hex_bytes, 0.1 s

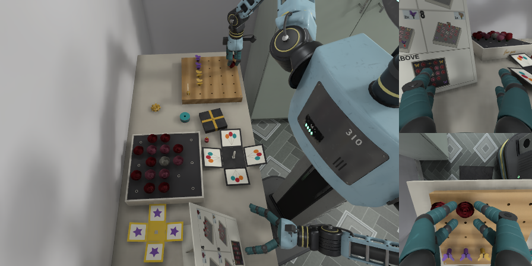R 150 801 902, 0 100 0, 4 0 -100, 28, tips 19 -22 131, 19 22 131, -19 22 131, -19 -22 131. L 163 826 154, -95 26 19, 20 0 98, 112, tips 19 66 131, 19 -66 131, -19 -66 131, -19 66 131. Base. Camera 1642, 0 85 53, 100 1 0

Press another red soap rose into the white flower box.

8017FC81C800800800BF3800800800800800800800800800800800800800800800800800800000800800800800800800800800800800800800800800800
